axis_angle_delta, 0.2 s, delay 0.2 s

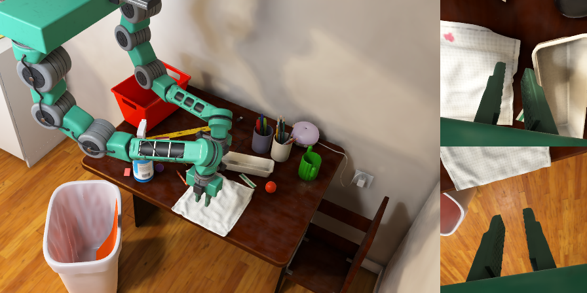R 505 -133 915, 0 0 -100, 100 0 0, 25. L 411 137 805, 0 1 -100, 20 98 0, 22. Base. Camera 963 -1022 2184, -30 64 -70, 87 49 7

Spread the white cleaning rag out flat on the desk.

right position: 0.0 0.0 0.0
left position: -1.6 -2.1 0.1; rotation: -0.01 0.00 -1.00 33.5
base: 0.0 0.0 0.0
